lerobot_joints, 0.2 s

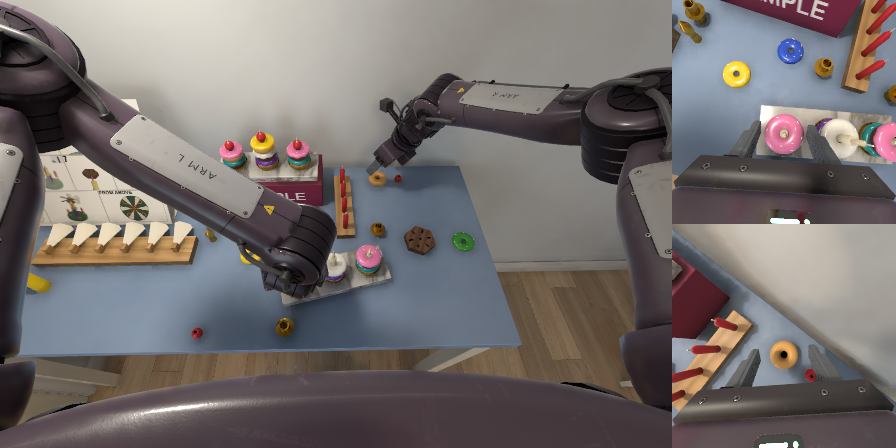R joints 94 22 -125 59 -35 19 -83, 698 -146 70, 31 28 -91, 67 -74 0, 68. L joints 105 9 -125 124 -69 -26 35, 386 71 75, 42 9 -90, 21 -98 0, 64. Torso joints 756. Base. Head -2 56. Camera 128 -3 634, 55 -2 -83, -4 -100 0
{"right_j1.pos": 94.1, "right_j2.pos": 22.2, "right_j3.pos": -125.4, "right_j4.pos": 58.9, "right_j5.pos": -35.2, "right_j6.pos": 18.6, "right_j7.pos": -82.7, "right_grip.pos": 62, "left_j1.pos": 105.1, "left_j2.pos": 8.9, "left_j3.pos": -124.8, "left_j4.pos": 123.8, "left_j5.pos": -69.3, "left_j6.pos": -25.8, "left_j7.pos": 34.9, "left_grip.pos": 58, "t1.pos": 755.6, "forward.pos": 0.0, "left.pos": 0.0, "turn_left.pos": 0.0, "pan.pos": -2.1, "tilt.pos": 56.1}

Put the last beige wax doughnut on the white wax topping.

{"right_j1.pos": 94.1, "right_j2.pos": 22.2, "right_j3.pos": -125.4, "right_j4.pos": 59.0, "right_j5.pos": -35.2, "right_j6.pos": 18.6, "right_j7.pos": -82.7, "right_grip.pos": 62, "left_j1.pos": 105.3, "left_j2.pos": 9.0, "left_j3.pos": -124.5, "left_j4.pos": 123.9, "left_j5.pos": -69.6, "left_j6.pos": -25.4, "left_j7.pos": 35.0, "left_grip.pos": 58, "t1.pos": 755.7, "forward.pos": 0.0, "left.pos": 0.1, "turn_left.pos": 0.0, "pan.pos": -2.1, "tilt.pos": 56.1}
